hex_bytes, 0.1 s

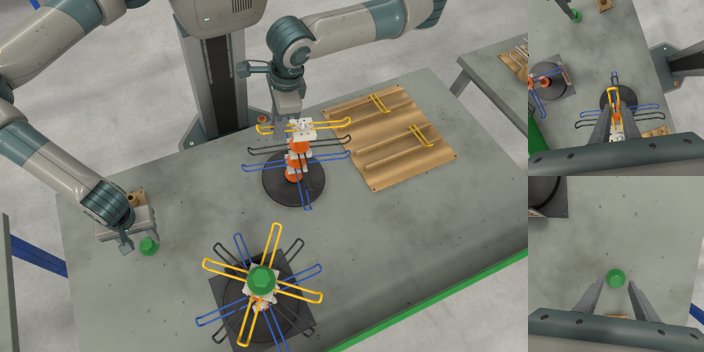R -317 894 279, 0 100 0, -96 0 -29, 57. L 39 677 492, -5 100 -2, -18 1 98, 21. Base. Camera 944, 1 88 47, 100 -1 0

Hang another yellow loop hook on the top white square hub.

8008008008008008008DD8007FF806800800800FFF800800800
